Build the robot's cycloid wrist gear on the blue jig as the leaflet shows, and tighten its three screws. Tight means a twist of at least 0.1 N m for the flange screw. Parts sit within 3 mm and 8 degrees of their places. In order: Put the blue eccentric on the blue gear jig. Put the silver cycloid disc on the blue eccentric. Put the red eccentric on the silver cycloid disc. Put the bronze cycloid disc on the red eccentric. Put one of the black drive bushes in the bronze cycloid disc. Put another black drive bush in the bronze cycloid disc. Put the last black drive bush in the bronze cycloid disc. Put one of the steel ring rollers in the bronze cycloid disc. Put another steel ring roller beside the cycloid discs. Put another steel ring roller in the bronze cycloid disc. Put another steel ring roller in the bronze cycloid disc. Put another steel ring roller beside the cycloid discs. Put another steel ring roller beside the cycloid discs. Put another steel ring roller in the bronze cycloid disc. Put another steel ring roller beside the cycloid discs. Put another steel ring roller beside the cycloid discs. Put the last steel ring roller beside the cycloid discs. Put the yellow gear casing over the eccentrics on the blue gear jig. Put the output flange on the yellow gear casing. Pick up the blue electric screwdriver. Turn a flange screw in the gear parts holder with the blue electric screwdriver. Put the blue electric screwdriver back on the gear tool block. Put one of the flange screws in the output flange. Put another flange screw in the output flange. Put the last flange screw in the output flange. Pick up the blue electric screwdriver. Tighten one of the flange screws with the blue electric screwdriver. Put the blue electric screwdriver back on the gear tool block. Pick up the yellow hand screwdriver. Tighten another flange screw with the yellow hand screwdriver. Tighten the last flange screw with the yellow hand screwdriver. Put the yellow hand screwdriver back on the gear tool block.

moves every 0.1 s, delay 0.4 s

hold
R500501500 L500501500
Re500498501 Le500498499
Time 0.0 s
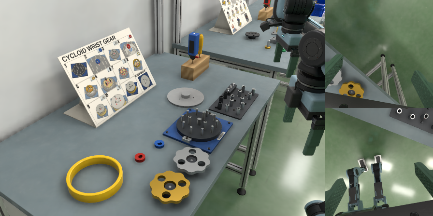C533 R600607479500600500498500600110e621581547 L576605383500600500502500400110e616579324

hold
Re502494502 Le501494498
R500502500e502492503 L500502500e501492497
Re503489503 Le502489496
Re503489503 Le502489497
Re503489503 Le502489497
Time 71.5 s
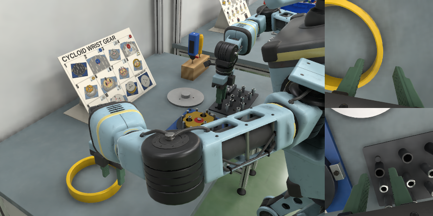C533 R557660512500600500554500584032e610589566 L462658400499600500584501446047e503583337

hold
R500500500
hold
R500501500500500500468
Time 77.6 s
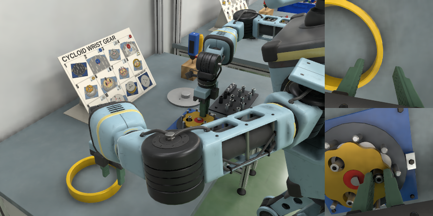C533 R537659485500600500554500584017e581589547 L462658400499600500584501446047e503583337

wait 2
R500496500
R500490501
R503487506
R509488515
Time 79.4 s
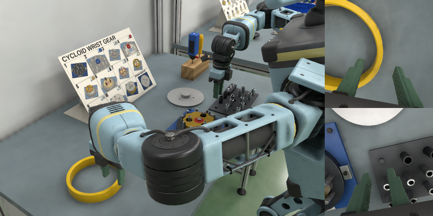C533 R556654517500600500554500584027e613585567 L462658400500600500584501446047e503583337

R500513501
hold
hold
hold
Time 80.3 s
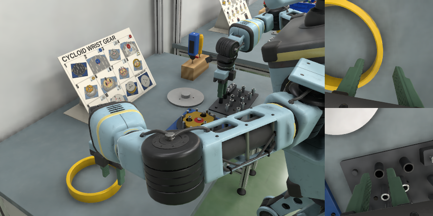C533 R561660525500600500554500584027e621588570 L462658400499600500584501446047e503583337

R500505500
R500503500
hold
hold
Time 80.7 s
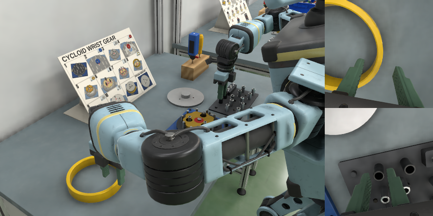C533 R561663525500600500554500584027e621589570 L462658400499600500584501446047e503583337

hold
R500500500500500500474
hold
hold
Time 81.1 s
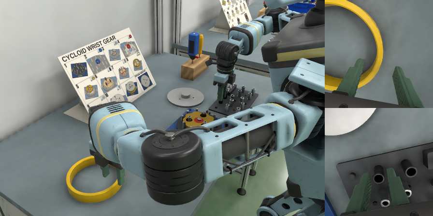C533 R561664525500600500554500584027e620590570 L462658400499600500584501446047e503583337

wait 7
R500492500e500493500
R500483500
R499474500
R498470498
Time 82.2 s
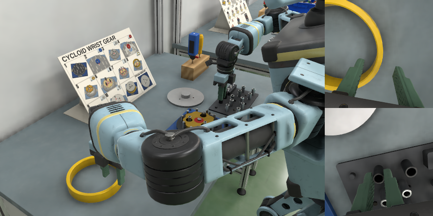C533 R561664525500600500554500584017e621590570 L462658400499600500584501446047e503583337

R493470491
R487475483
R480486474e468490490
R474495469
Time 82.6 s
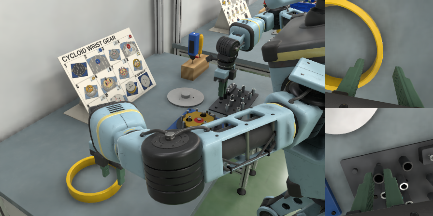C533 R561656524500600500554500584017e621585570 L462658400500600500584500446047e503583337

R473500468
R473500468
R474499467
R474497467
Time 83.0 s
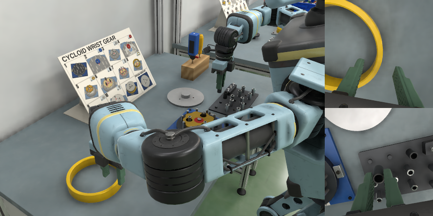C533 R554647516500600500554500584017e609581566 L462658400499600500584501446047e503583337

R474497467e466497476
R473498467
R473498467
R473498467 L500499500
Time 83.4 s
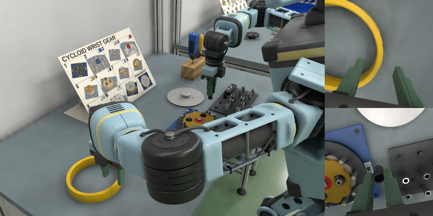C533 R543647502500600500554500584017e592581556 L462658400499600500584500446047e503583337

R475499470
R479501475
R486506484
R493511492
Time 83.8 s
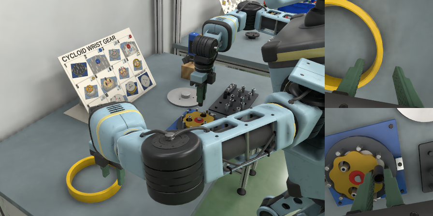C533 R531646487500600500554500584017e578581544 L462658400499600500584500446047e503583337

R498509497
hold
hold
hold
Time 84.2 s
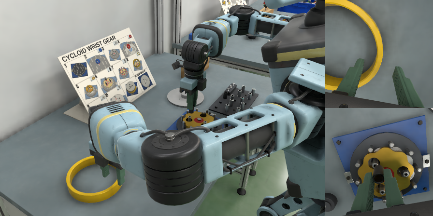C533 R523648478500600500554500584017e572583536 L462658399499600500584501446047e503583337

hold
R499501501
R499502500
R500503500
R500503500
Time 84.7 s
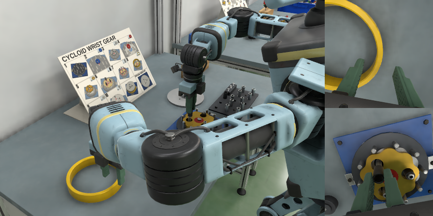C533 R523649477500600500554500584017e572584536 L462658400499600500584501446047e503583337

R500503500
R500503500
R500503500
R500503500
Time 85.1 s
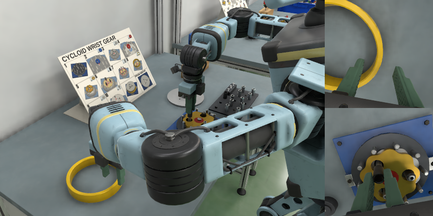C533 R523650477500600500554500584017e572584536 L462658400500600500584501446047e503583337

R500504499
R500504499
R501504500
R500505500
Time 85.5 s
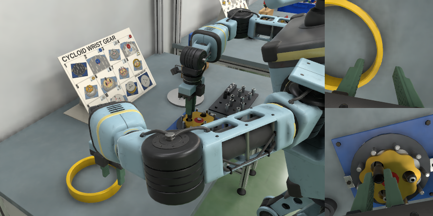C533 R523652477500600500554500584017e572585536 L462658400500600500584500446047e503583337

R500505500
R500505500
R500504500
R500504500
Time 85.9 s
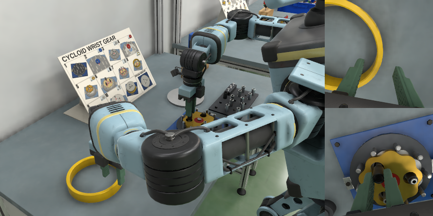C533 R523654477500600500554500584017e572586536 L462658400499600500584501446047e503583337

R500504500
R500505500
R500505500
R500505500
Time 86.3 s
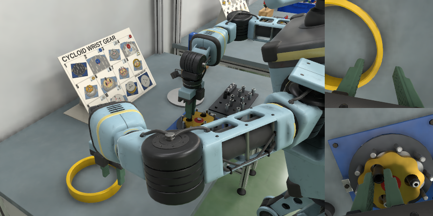C533 R523656477500600500554500584017e572587536 L462658400499600500584501446047e503583337

R500505500
R500505500
R500504500
hold
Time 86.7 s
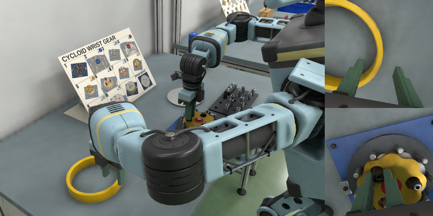C533 R523658477500600500554500584017e572589535 L462658400499600500584501446047e503583337

hold
R500501500500500500515
R500501500500500500509
hold
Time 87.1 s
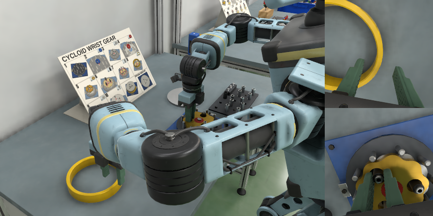C533 R523659477500600500554500584017e572589535 L462658400499600500584501446047e503583337

hold
hold
hold
R500499501
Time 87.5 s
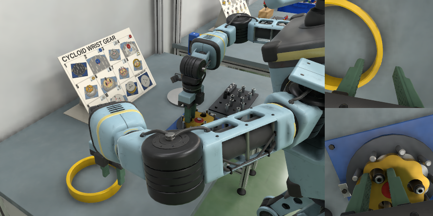C533 R523659477500600500554500584026e572589535 L462658400500600500584500446047e503583337

R500493501
R502486502e502489503
R508485510
R516489520
R523494530
R526497534
R527500536
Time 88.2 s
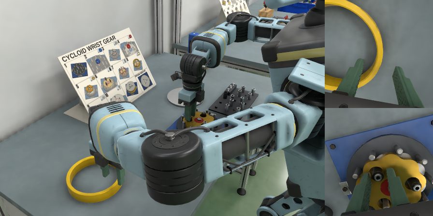C533 R524655478500600500554500584026e573586538 L462658400499600500584501446047e503583337

R528500536
R528500536e535495527
R528500535
R528500535
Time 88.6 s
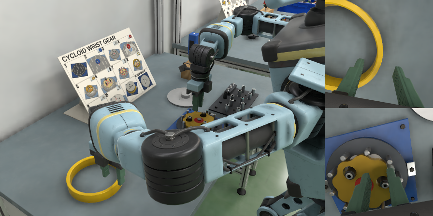C533 R534653491499600500554500584026e585585551 L462658400500600500584500446047e503583337

R528500535
R528500536
R528500536
R528501535e543498513
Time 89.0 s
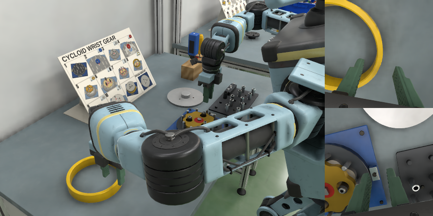C533 R546653507499600500554500584026e601583562 L462658400500600500584500446047e503583337

R527502534
R523506530
R519511525
R511515514
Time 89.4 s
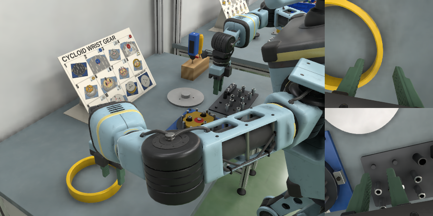C533 R558653523500600500554500584026e620583569 L462658400500600500584501446047e503583337

R503516504
R500510499
R500503499
hold
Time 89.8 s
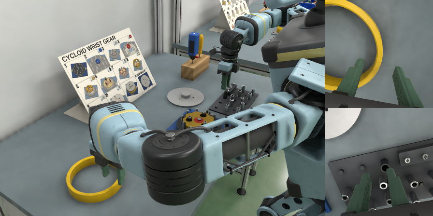C533 R567657535500600500554500584026e633585572 L462658400499600500584501446047e503583337

hold
R500503500
R500505500
R500507501
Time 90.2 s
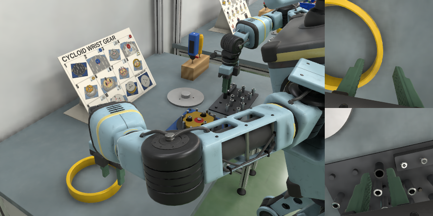C533 R567660535500600500554500584026e632586572 L462658400499600500584501446047e503583337

R500507501
R500506500
R500505500
hold
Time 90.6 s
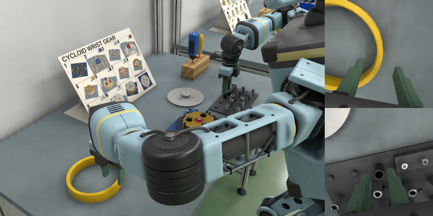C533 R567662535500600500554500584026e632587572 L462658400499600500584501446047e503583337

hold
hold
R500500500500500500474
hold
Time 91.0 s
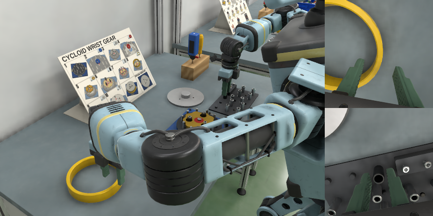C533 R567664535500600500554500584026e632588572 L462658400500600500584500446047e503583337

hold
hold
hold
hold
R500493500
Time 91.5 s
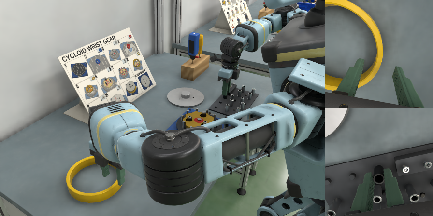C533 R567664535500600500554500584017e632588572 L462658400499600500584501446047e503583337

R500484500e501490500
R499474500
R499469498
R494470489
R488475477
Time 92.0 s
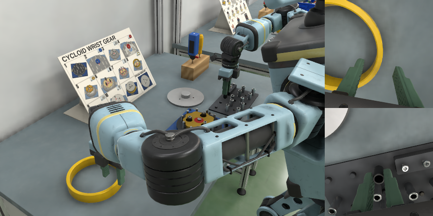C533 R567661535500600500554500584017e632586572 L462658400500600500584500446047e503583337

R484486467
R483496462e461494492
R482500460
R481499460
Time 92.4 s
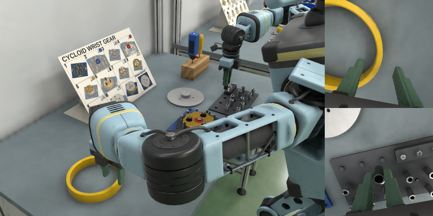C533 R565649530500600500554500584017e629581571 L462658400499600500584501446047e503583337

R481499459
R481499459
R481499460e460497479
R481499461
